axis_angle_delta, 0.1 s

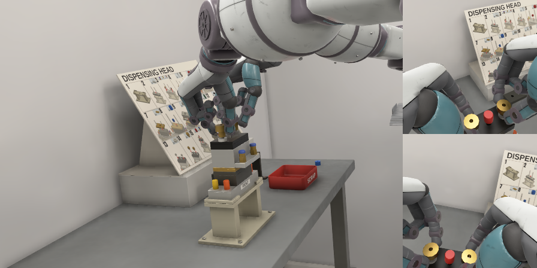R 798 247 234, -1 38 -92, 100 3 0, 8, tips 22 37 153, 24 77 154, 9 54 83. L 785 321 232, 2 -41 -91, -100 -3 0, 8, tips 21 -38 153, 23 -78 155, 9 -54 85. Camera 199 1113 404, 61 -77 -18, -79 -60 -11

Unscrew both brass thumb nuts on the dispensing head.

right position: 0.2 -0.1 0.0; rotation: 0.07 0.04 1.00 15.0; gripper: 0.0; thumb: 0.0 0.9 -0.2; index: 0.1 -0.7 -0.2; middle: 0.0 0.0 -0.3
left position: -0.1 -0.1 0.0; rotation: 0.02 -0.01 1.00 14.5; gripper: 0.0; thumb: 0.2 -0.9 -0.2; index: 0.2 0.9 -0.2; middle: 0.0 0.0 -0.3
